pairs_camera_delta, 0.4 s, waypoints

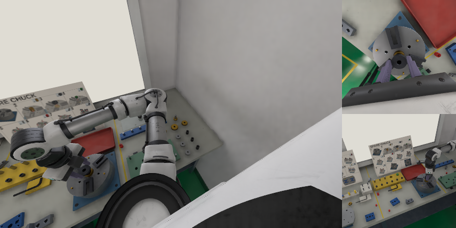R -357 224 461, 0 66 75, 7 -75 66, 41. Base. Head -26 49. Camera 1470, 0 -66 -75

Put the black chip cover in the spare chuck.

position x=-1 y=+6 z=+7 grip=-10 | base forward=+0 left=+0 turn_left=+0.0
